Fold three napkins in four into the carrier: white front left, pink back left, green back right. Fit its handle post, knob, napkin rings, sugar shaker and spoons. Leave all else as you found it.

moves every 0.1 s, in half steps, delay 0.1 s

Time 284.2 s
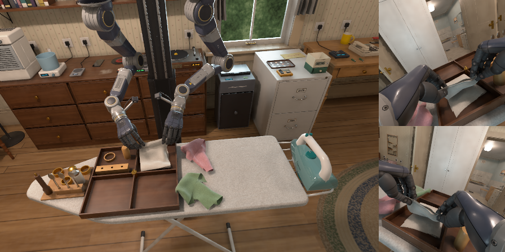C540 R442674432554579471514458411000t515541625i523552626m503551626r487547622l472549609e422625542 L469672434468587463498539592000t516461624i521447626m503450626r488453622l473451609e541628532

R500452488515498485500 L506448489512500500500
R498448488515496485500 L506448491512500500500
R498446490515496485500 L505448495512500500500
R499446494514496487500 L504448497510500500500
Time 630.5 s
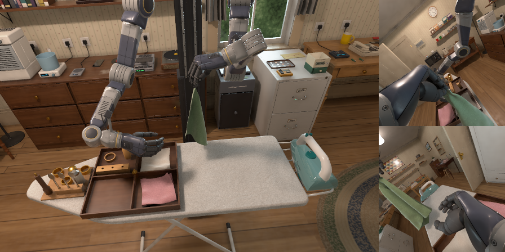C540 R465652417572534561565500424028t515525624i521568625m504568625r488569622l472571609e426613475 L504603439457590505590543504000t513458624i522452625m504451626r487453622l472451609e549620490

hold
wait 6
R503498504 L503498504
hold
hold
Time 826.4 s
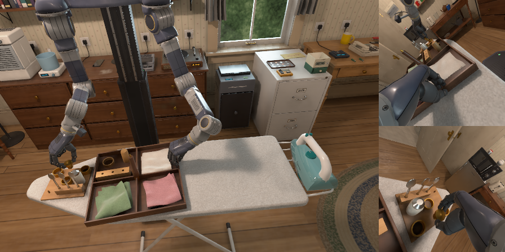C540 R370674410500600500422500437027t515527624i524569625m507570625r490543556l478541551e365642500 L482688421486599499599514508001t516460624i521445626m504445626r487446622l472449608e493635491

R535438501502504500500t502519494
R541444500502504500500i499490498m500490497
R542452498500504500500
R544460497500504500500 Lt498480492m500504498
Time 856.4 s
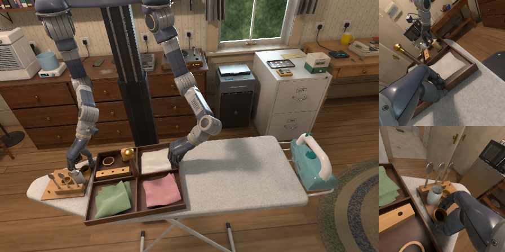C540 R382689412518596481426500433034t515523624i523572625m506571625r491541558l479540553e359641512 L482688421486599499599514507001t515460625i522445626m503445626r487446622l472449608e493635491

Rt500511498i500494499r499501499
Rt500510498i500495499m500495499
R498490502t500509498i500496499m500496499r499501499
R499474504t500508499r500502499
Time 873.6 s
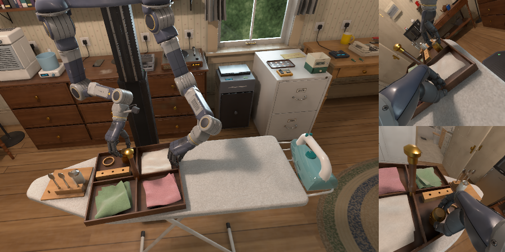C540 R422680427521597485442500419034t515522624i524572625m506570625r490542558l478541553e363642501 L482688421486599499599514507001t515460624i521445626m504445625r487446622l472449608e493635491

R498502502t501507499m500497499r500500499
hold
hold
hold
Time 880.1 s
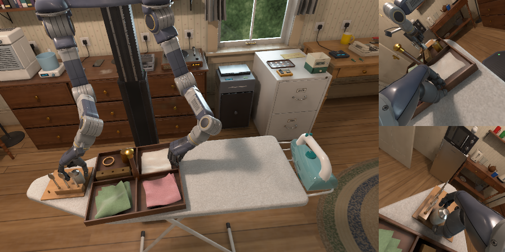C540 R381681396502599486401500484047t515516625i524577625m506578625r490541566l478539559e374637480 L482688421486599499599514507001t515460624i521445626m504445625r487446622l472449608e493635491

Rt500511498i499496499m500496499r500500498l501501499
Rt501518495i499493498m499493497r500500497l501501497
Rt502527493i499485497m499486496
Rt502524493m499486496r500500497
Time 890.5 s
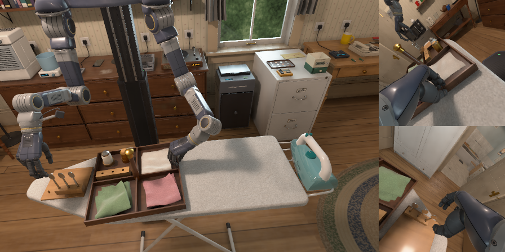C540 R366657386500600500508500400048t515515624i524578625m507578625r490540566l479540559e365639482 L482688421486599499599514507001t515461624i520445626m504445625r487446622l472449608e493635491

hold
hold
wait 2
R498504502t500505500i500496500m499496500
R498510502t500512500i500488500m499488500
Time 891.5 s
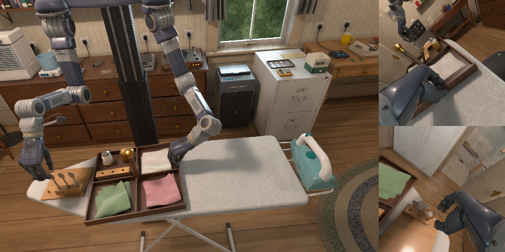C540 R366662386500600500508500400027t515526624i524568625m506568625r490540566l479540559e364639484 L482688421486599499599514507001t515461624i520445626m504445625r487446622l472449608e493635491

R500516502t501510498i500493499m500493499r500500499l500500499
R500512502t502515495i499491498m500491497r500500497l500500497
Rt500498502i500500501m500500501r500500501l500500501
R498500502t500499501i500500501m500499501r500500501l500500501
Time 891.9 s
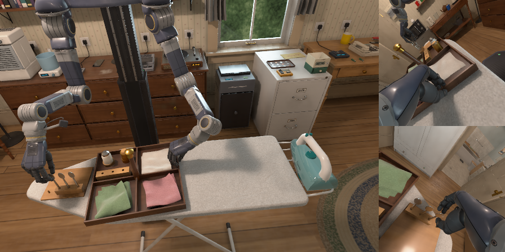C540 R366666386500600500508500400012t516535622i523562624m506562623r490540564l479539558e364640485 L482688421486599499599514507001t515461624i520445626m504445625r487446622l472449608e493635491

Rt499489504i501505502m500505503
Rr500500501l500500501
Rt499501501i500497500m500497500
Rt500505500i500495500m500495500
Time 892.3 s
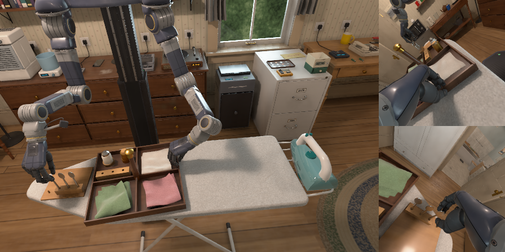C540 R366666386500600500508500400019t515530624i524564625m506564625r490540565l478539559e364640485 L482688421486599499599514507001t515461624i520445626m504445625r487446622l472449608e493635491

Rt500506500i500495500m500494500
Rt500505500i500495500m500495500
Rt500505500i500495500m500495500
Rt500505500i500495500m500494500
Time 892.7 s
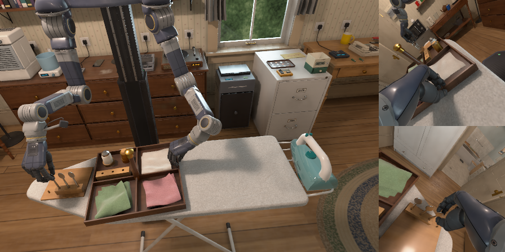C540 R366666386500600500508500400008t515535625i524559625m506558626r490540566l478539560e364640485 L482688421486599499599514507001t515461624i520445626m504445625r487446622l472449608e493635491

Rt500505500i500495500m500495500
Rt500502500i500494500m500495500
Rt500507497i499497498m500498498r500500499l501500499
Rt501514494i498495497m499495496r500500497l501500497
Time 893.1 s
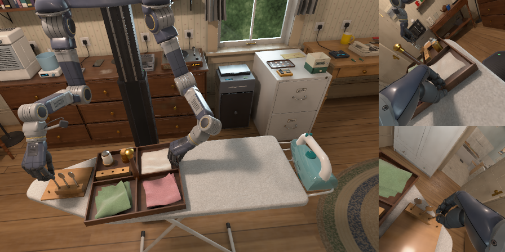C540 R366666386500600500508500400001t515538625i524554626m506553626r490540566l478539560e364640485 L482688421486599499599514507001t515461624i520445626m504445625r487446622l472449608e493635491

Rt502520492i498494496m499494495
Rt502517493r500500497
Rt502516494i498491497m500492497r500500497l501500497
Rt502515494
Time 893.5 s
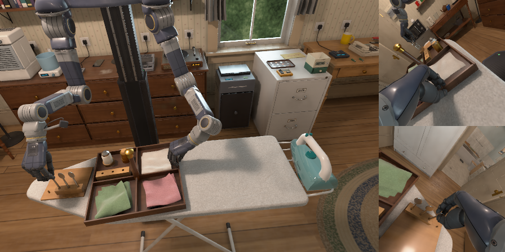C540 R366666386500600500508500400000t515541624i524555625m506554625r490540563l479539557e364640485 L482688421486599499599514507001t515461624i520445626m504445625r487446622l472449608e493635491

Rr500500497
Rr500500497l500500498
hold
hold
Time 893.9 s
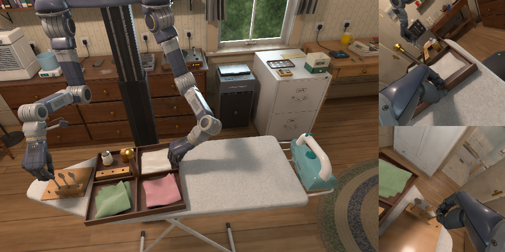C540 R366666386500600500508500400000t515540624i523554626m507553625r491540560l479539554e364640485 L482688421486599499599514507001t515461624i520445626m504445625r487446622l472449608e493635491

R498484502m499493496r499501498l500501498
R498468502
R499454504
R500448512
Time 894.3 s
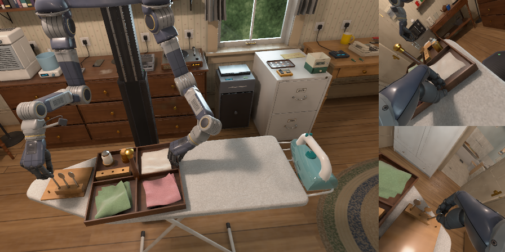C540 R366663386500600500508500400000t515540624i523554626m507553625r490540557l479540552e364640484 L482688421486599499599514507001t515461624i520445626m504445625r487446622l472449608e493635491

R513458536500498500500r500502499l500501499
R528476558500496500500
R540490549500496500500
R550496527500496500500
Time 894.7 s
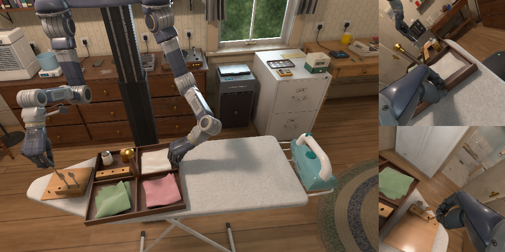C540 R369655393500600500509500400000t515540624i523554626m506553625r490542556l478541551e365640487 L482688421486599499599514507001t515461624i520445626m504445625r487446622l472449608e493635491

R558500515
R562500514502496500500
R564498516
R566498515500496500500
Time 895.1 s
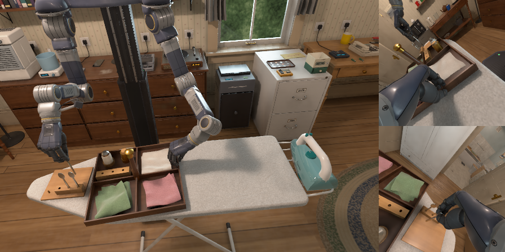C540 R382654398500600500512500401000t515540624i523554626m506553625r490542556l478541551e365641490 L482688421486599499599514507001t515461624i520445626m504445625r487446622l472449608e493635491

R571500517
R571500517500496498500
R573498516
R573498516500496500500
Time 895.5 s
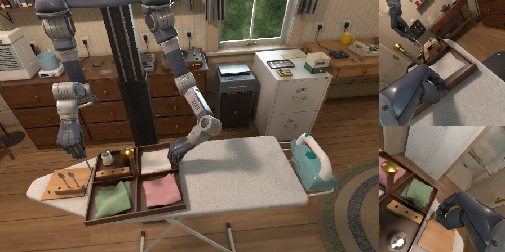C540 R397654401500600500514500401000t515540624i523554626m506553625r490542556l478541551e367641490 L482688421486599499599514507001t515461624i520445626m504445625r487446622l472449608e493635491

R569500517
R564502516500498500500
R564506512
R561514510500498498500
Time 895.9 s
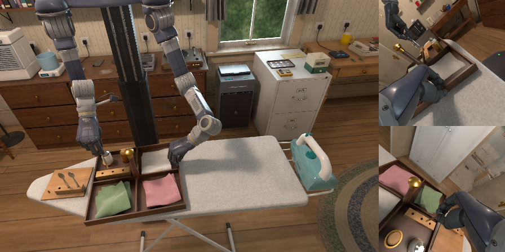C540 R413654404500600500516500401000t515540624i523554626m506553625r490542556l478541551e369640487 L482688421486599499599514507001t515461624i520445626m504445625r487446622l472449608e493635491

R550514506
R534512506
R517504505
hold
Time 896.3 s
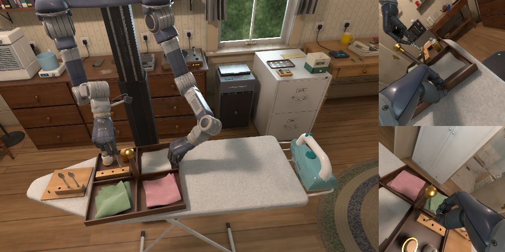C540 R424658406500600500517500401000t515540624i523554626m506553625r490542556l478541551e372639485 L482688421486599499599514507001t515460624i520445626m504445625r487446622l472449608e493635491

hold
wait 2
R498500502
R498502502498500500500
R496502503496500501500
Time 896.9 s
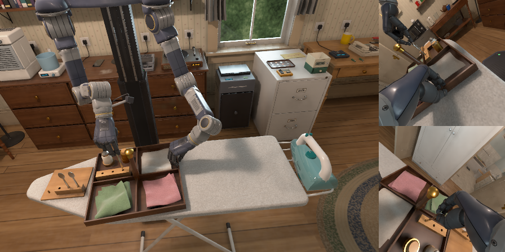C540 R425658406501600500517500401000t515540624i523554626m506553625r490542556l478541551e372639485 L482688421486599499599514507001t515460624i520445626m504445625r487446622l472449608e493635491

R496504503
R498506500498500498500
R498508500
R496508503
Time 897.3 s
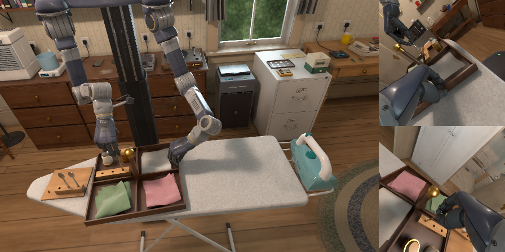C540 R425659406501600498517498402000t515540624i523554626m506553625r490542556l478541551e371640486 L482688421486599499599514507001t515460624i520445626m504445625r487446622l472449608e493635491

R496508503
R498508502
R498506502
hold
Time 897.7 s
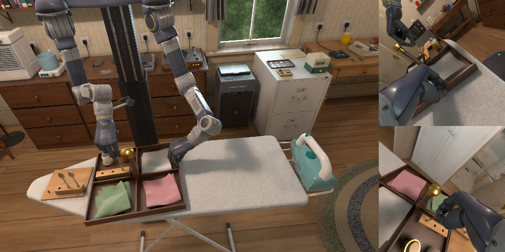C540 R425661406501600498517498401000t515540624i523554626m506553625r490542556l478541551e371640487 L482688421486599499599514507001t515460624i520445626m504445625r487446622l472449608e493635491

hold
hold
R498502502
R498506502
R498510500
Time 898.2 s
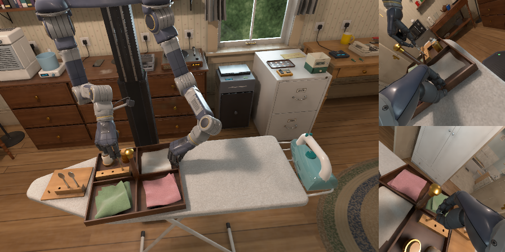C540 R425662406501600498517498401000t515540624i523554626m506553625r490542556l478541551e371640487 L482688421486599499599514507001t515460624i520445626m504445625r487446622l472449608e493635491

R498514500
R498516502
R498514502
R498510502
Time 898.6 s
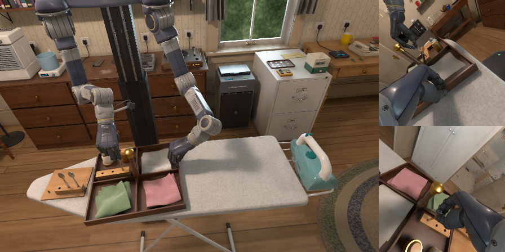C540 R425665406501600498517498401000t515540624i523554626m506553625r490542556l478541551e370640488 L482688421486599499599514507001t515460624i520445626m504445625r487446622l472449608e493635491

R498508500
hold
hold
hold
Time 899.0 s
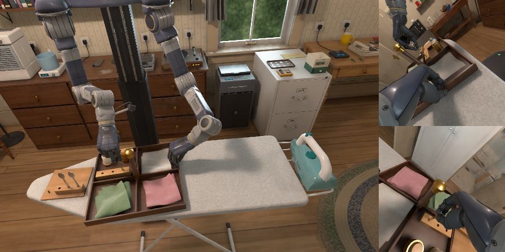C540 R425667405501600498517498401000t515540624i523554626m506553625r490542556l478541551e370640489 L482688421486599499599514507001t515460624i520445626m504445625r487446622l472449608e493635491

hold
R498500502
R498502502
R498502502
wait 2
Rt500508497i499495498m500497498
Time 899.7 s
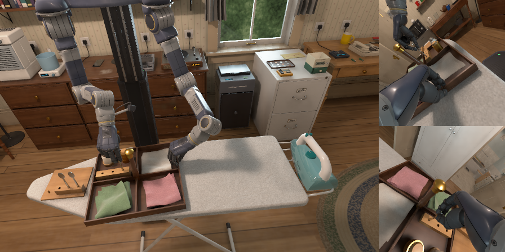C540 R425667406501600498517498402000t515540624i523554626m506553625r490542556l478541551e370640489 L482688421486599499599514507001t515460624i520445626m504445625r487446622l472449608e493635491

R498500502t500500501i500499500m500499500
Rt500499500i500502500m500501500
Rt500498500i500503500m500503500
Rt500497499i500504500m500504500
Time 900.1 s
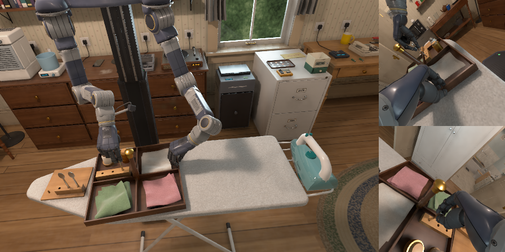C540 R425667406501600498517498401002t515538625i524556626m507554625r490542556l478541551e370640489 L482688421486599499599514507001t515460624i520445626m504445625r487446622l472449608e493635491

Rt500492500i500508500m500510500r500499502l500499501
Rt500490500i500509500m500511500r500497503l500498505
Rm500508500r500499506
Rr500499504
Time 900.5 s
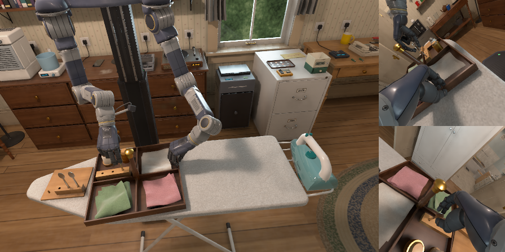C540 R425667406501600498517498401019t515530624i523564626m507564625r490540559l478539554e370640489 L482688421486599499599514507001t515460624i520445626m504445625r487446622l472449608e493635491

Rr500500503
Rr500500502l501500502
Rr500500502
Rr500500502
Rr500500502l500500502
Rr500500502
Rr500500502l500500502
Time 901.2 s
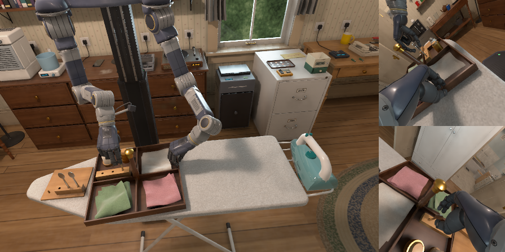C540 R425667406501600498517498401024t515527624i523566626m507566625r490540564l479539558e370640489 L482688421486599499599514507001t515460624i520445626m504445625r487446622l472449608e493635491

hold
hold
R496484503
R496466503
R492450500502500502500
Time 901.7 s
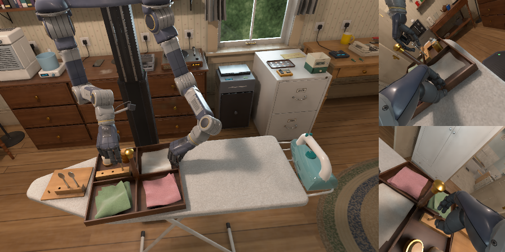C540 R425665406501600498517497402024t515527624i523566626m507566625r490540566l478539560e370640489 L482688421486599499599514507001t515460624i520445626m504445625r487446622l472449608e493635491

R481444498504502501500
R466458491504504501500
R451478487502504500500
R435488480500504500500
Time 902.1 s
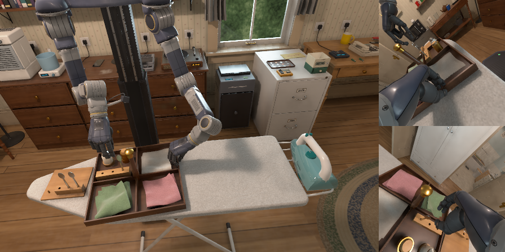C540 R420655404500600500515500401024t515527624i523566626m507566625r490540566l478539560e371639485 L482688421486599499599514507001t515460624i520445626m504445625r487446622l472449608e493635491

R424494476500504500500
R419496473500504500500
R417498472500504500500
R419498473500504500500
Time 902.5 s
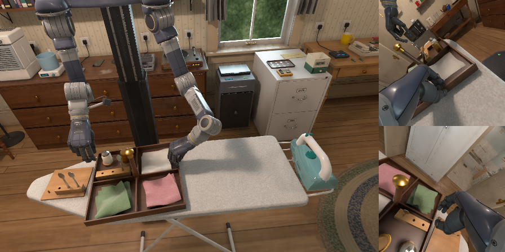C540 R403654398500600500512500401024t515527624i523566626m507566625r490540566l478539560e369640485 L482688421486599499599514507001t515460624i520445626m504445625r487446622l472449608e493635491

R424500474
R423500472500504500500
R423502472
R432504475498504500500
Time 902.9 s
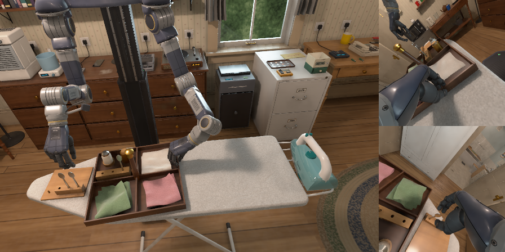C540 R386654391500600501510501400024t515527624i523566626m507566625r490540566l478539560e367640484 L482688421486599499599514507001t515460624i520445626m504445625r487446622l472449608e493635491

R442508477
R462518485500502500500
R478524494
R490516500
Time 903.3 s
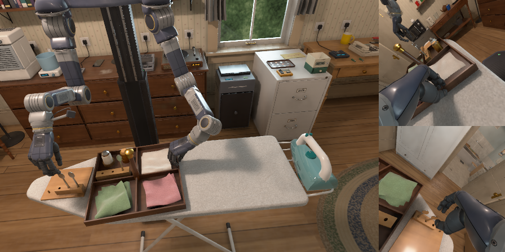C540 R376657387501600500508500400024t515527624i523566626m507566625r490540566l478539560e366639482 L482688421486599499599514507001t515461624i520445626m504445625r487446622l472449608e493635491

hold
R500500502
hold
hold
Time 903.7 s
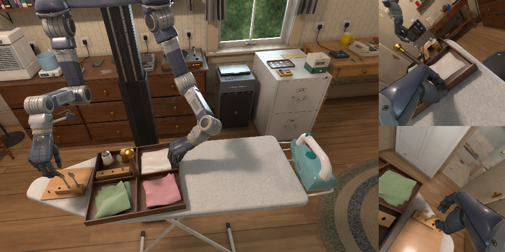C540 R375659386500600500508500400024t515527624i523566626m507566625r490540566l478539560e365639483 L482688421486599499599514507001t515461624i520445626m504445625r487446622l472449608e493635491

hold
R498504502
R498510502
R500514502
R500518502
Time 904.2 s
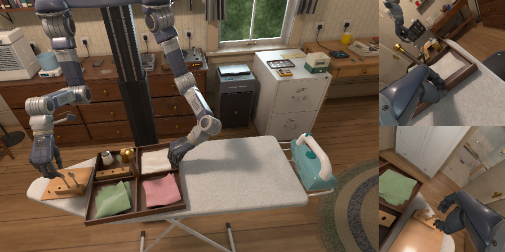C540 R375661387500600500508500400024t515527624i523566626m507566625r490540566l478539560e365639483 L482688421486599499599514507001t515461624i520445626m504445625r487446622l472449608e493635491

R500522502
R498522502
R498516502
R500510502
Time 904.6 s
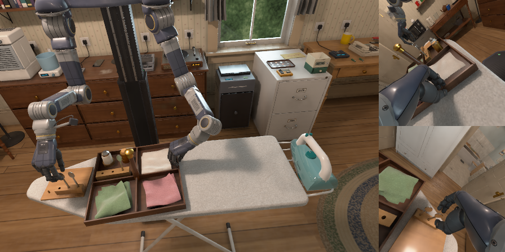C540 R375665387500600500508500400024t515527624i523566626m507566625r490540566l478539560e365640485 L482688421486599499599514507001t515461624i520445626m504445625r487446622l472449608e493635491

R500506502
hold
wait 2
Rt500505500i500494500m500495500
hold
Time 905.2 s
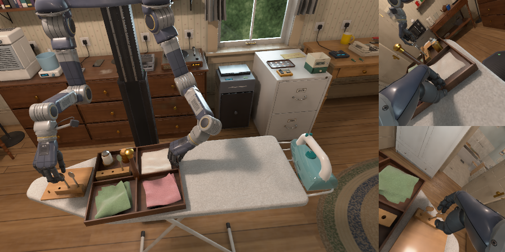C540 R376666386500600500508500400024t515527624i523566626m507566625r490540566l478539560e365640486 L482688421486599499599514507001t515461624i520445626m504445625r487446622l472449608e493635491

Ri500494500m500495500
Rt500504500i500494500m500495500
Rt500504500i500494500m500495500
Ri500494499m500495500
